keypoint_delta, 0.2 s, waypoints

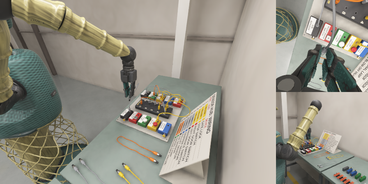R -72 414 657, -5 99 -10, 92 0 -39, 14. Base. Camera 1510, -3 52 85, 100 5 0

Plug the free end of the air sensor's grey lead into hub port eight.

R522507509532500549517500549 B500500500
